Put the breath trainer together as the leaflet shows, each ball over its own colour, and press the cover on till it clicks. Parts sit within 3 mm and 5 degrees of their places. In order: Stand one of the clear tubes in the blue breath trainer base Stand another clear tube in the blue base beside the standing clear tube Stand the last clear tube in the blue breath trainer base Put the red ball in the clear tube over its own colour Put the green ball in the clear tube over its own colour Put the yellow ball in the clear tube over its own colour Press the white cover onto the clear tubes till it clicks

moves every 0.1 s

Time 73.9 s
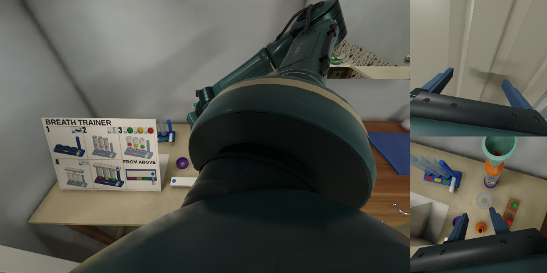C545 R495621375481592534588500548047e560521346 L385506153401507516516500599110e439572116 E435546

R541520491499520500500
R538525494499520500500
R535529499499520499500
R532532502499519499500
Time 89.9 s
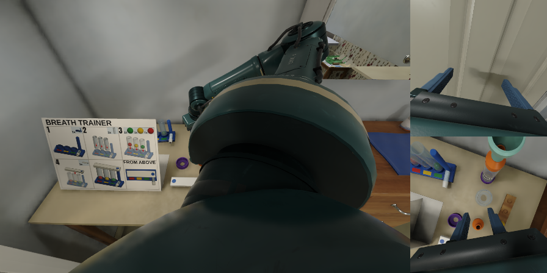C545 R495624374494595529586490550040e559530349 L385506153401507516516500599110e439572116 E435546

R543534487496504500500
R539537491497503502500
R539538492497502504500
R538534492497502505504
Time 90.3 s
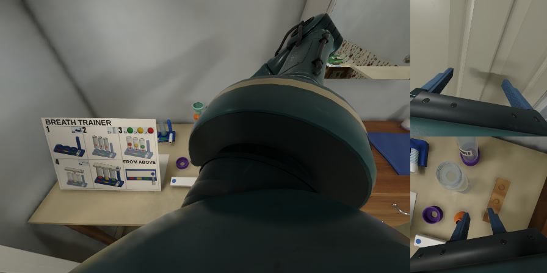C545 R511639370492596525588496547040e561527347 L385506153401507516516500599110e439572116 E435546

R533526493498502504500
R525518494499501503500
R513510497
R504503499
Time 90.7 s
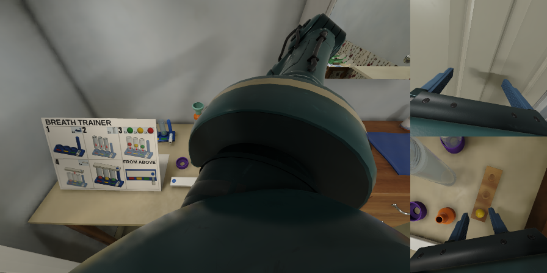C545 R520646368488596524589500545044e562527346 L385506153401507516516500599110e439572116 E435546

R500500499499500500500
R500500500
R500500500500500500503
hold
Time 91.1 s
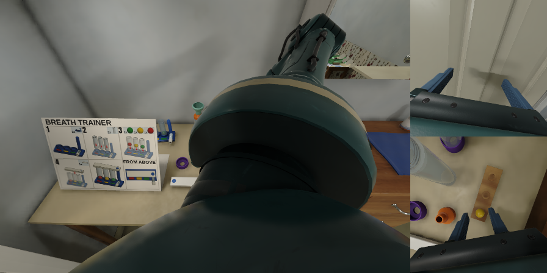C545 R520646368488597523589500545047e562527347 L385506153401507516516500599110e439572116 E435546

R500500500
R500500500500500500494
hold
R500502500
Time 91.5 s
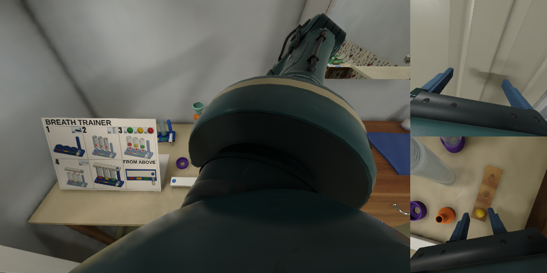C545 R520646368488597523589500545041e562527347 L385506153401507516516500599110e439572116 E435546

R500509500
R501517500500501500500
R501520500
R500519500
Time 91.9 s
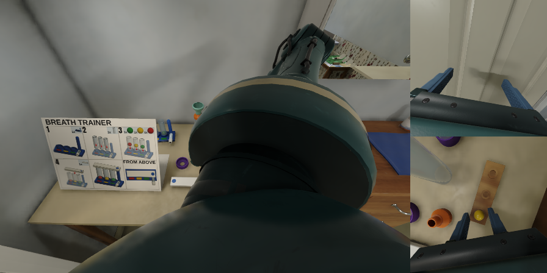C545 R520652368488597523589500545041e560531348 L385506153401507516516500599110e439572116 E435546

R500511500
hold
R500500500
R500500500500500499460
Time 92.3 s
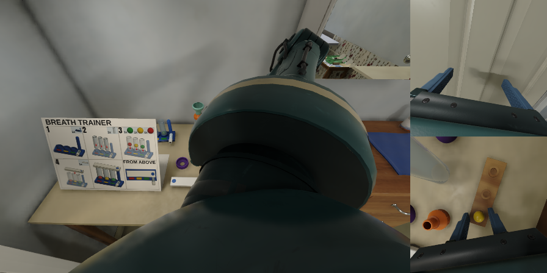C545 R520654368488597523589500545041e559534349 L385506153401507516516500599110e439572116 E435546

R500500500500500499460
R500500500500500500464
hold
hold
